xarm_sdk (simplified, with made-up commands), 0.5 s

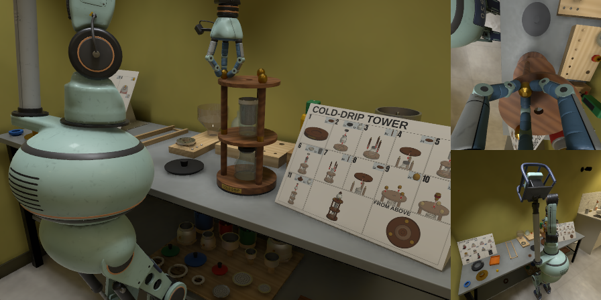R 262 -190 345, -4 3 -100, 91 -41 -5, 17, tips 0 -18 144, 14 8 144, -14 8 144. Base. Camera -593 -742 473, 79 51 -34, 54 -84 0
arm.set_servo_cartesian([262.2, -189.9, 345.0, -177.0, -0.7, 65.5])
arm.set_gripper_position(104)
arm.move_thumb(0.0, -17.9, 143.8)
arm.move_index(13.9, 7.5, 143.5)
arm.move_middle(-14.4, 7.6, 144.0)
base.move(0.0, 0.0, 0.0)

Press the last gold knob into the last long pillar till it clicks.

arm.set_servo_cartesian([262.9, -189.5, 341.7, -176.9, -0.7, 65.5])
arm.set_gripper_position(16)
arm.move_thumb(0.0, -0.8, 134.5)
arm.move_index(-7.7, -2.7, 129.6)
arm.move_middle(5.8, -5.2, 130.0)
base.move(0.0, 0.1, 0.0)
